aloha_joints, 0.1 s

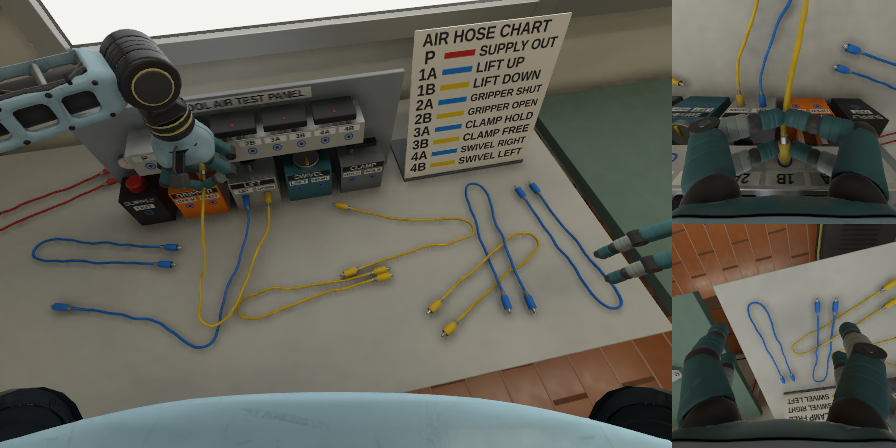R joints 116 113 -112 126 83 -98 -75, 301 -451 191, 0 0 -100, 0 100 0, 112, tips 19 -66 131, 19 66 131, -19 66 131, -19 -66 131. L joints 89 55 -96 107 85 -82 -26, 472 224 159, 5 1 -100, -20 98 0, 0, tips 19 7 108, 19 -7 108, -19 -11 108, -19 12 107. Torso joints 751. Base. Head 0 60. Camera 118 -1 615, 51 0 -86, 0 -100 0
[1.553, 0.953, -1.673, 1.860, 1.477, -1.437, -0.450, 0.00, 0.019, 0.007, 0.108, 0.019, -0.007, 0.108, -0.019, -0.011, 0.108, -0.019, 0.012, 0.107, 2.025, 1.968, -1.950, 2.200, 1.457, -1.706, -1.316, 1.00, 0.019, -0.066, 0.131, 0.019, 0.066, 0.131, -0.019, 0.066, 0.131, -0.019, -0.066, 0.131, 0.751, 0.000, 0.000, 0.000, -0.002, 1.040]

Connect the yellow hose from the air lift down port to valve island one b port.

[1.547, 0.931, -1.671, 1.807, 1.477, -1.431, -0.479, 0.00, 0.019, -0.002, 0.101, 0.019, 0.006, 0.097, -0.019, 0.003, 0.097, -0.019, 0.000, 0.097, 2.025, 1.957, -1.955, 2.192, 1.458, -1.702, -1.312, 1.00, 0.019, -0.066, 0.131, 0.019, 0.066, 0.131, -0.019, 0.066, 0.131, -0.019, -0.066, 0.131, 0.751, 0.000, 0.000, 0.000, -0.002, 1.039]
